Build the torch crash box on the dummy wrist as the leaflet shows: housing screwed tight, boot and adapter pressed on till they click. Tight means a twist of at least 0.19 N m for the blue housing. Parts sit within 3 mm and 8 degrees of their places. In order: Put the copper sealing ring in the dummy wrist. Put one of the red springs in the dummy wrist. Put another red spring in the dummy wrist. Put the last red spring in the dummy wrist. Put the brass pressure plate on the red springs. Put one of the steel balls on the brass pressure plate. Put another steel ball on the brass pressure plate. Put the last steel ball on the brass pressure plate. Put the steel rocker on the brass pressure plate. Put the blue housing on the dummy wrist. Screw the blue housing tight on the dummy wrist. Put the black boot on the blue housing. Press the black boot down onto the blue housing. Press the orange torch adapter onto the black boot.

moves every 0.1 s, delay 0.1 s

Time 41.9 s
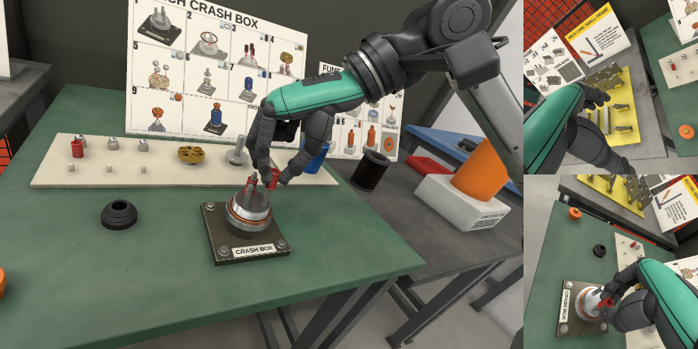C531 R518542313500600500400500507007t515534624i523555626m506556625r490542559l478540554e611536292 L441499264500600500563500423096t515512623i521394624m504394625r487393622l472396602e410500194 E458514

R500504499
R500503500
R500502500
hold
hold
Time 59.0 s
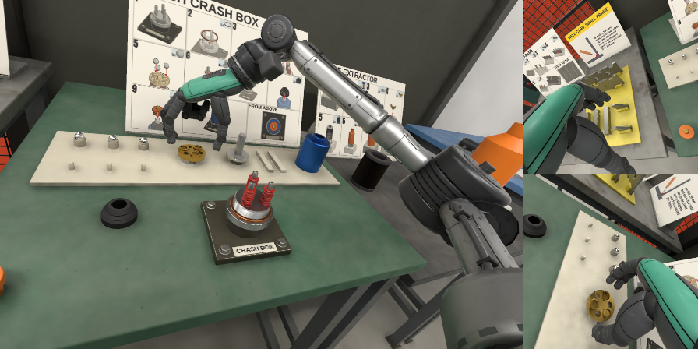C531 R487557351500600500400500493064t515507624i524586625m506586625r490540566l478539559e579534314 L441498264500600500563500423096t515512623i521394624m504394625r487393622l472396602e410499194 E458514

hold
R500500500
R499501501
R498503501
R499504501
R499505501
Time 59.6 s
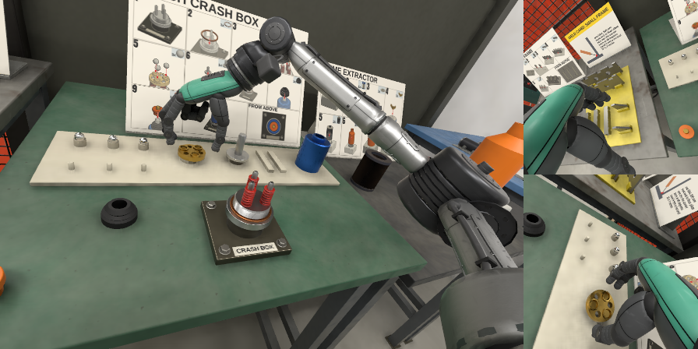C531 R486558351500600500400500493064t515507624i524586625m506586625r490540566l478539559e578534314 L441498264500600500563500423096t515512623i521394624m504394625r487393622l472396602e410499194 E458514

R500505501
R500506500
R500506499
R500506499
R500506500
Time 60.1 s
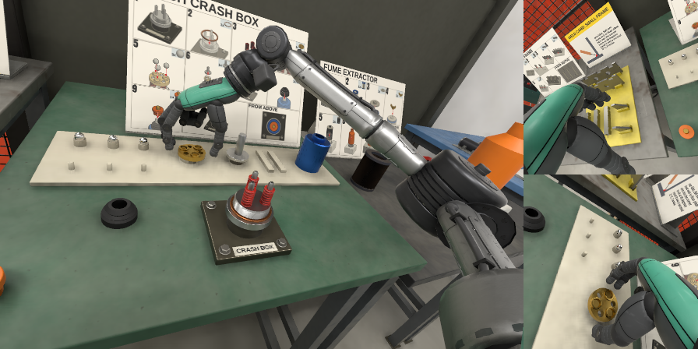C531 R486561351500600500400500493064t515507624i524586625m506586625r490540566l478539559e579535314 L441498264500600500563500423096t515512623i521394624m504394625r487393622l472396602e410499194 E458514

R500505501
Re501497500
hold
hold
R500499499
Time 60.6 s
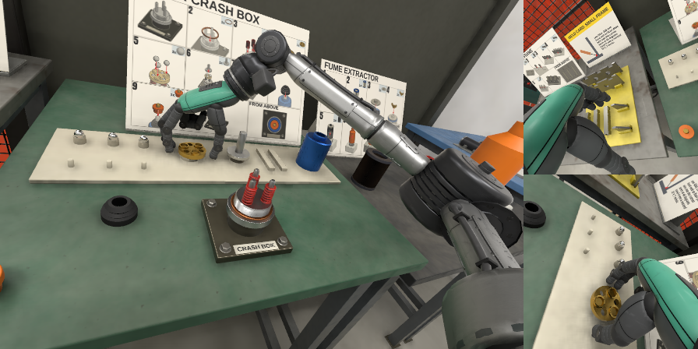C531 R487562351500600500400500493064t515507624i524586625m506586625r490540566l478539559e580534314 L441497264500600500563500423096t515512623i521394624m504394625r487393622l472396602e410499194 E458514

hold
Rt500506500i500496500m500496500
Rt500512500i500490500m500490500
Rt500513500i500488500m500488500
Rt500511500i500488500m500488500
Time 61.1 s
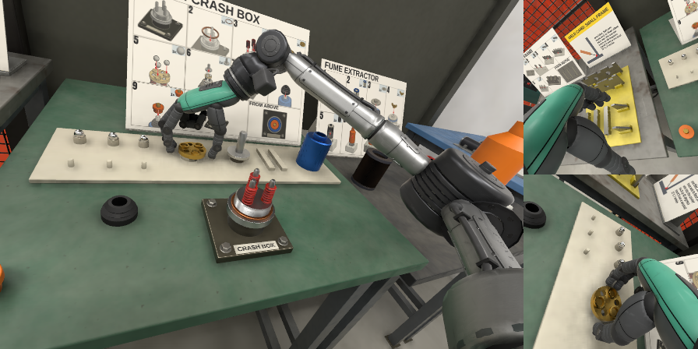C531 R487562351500600501400500493055t515512624i524582626m506582625r490540566l478539559e580534314 L441497264500600500563500423096t515512623i521394624m504394625r487393622l472396602e410499194 E458514

Rt501500500i500501500m500501500
Rt501505499i499500499m500501499r500500498l501500499
Rt501510499i499499499m500500499r500500497l501500497
Rt500509499m500498499
Rt500509499i499493500m500494499r500500497l501500497
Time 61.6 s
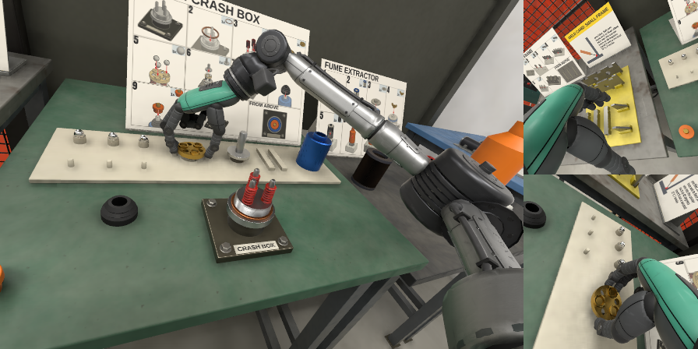C531 R487562351500600500400500493047t515517624i524579625m506578625r490540564l479539558e580534314 L441497263500600500563500423096t515512623i521394624m504394625r487393622l472396602e410499194 E458514

Rr500500497l501501498
Rl501501498
Rt500509499r500500497l500500498
Ri500494499l500500498
R500497500
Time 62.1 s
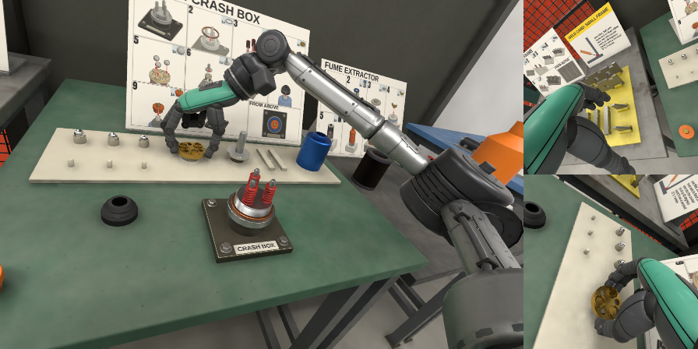C531 R487562351500600500400500493045t515517624i524578626m506577625r490540560l479540554e580534314 L441497263500600500563500423096t515512623i521394624m504394625r487393622l472396602e410499194 E458514

R500492501r500501498l500501498
R501485501
R501478500
R500473499t501511498r500501499l500501499
R501471498
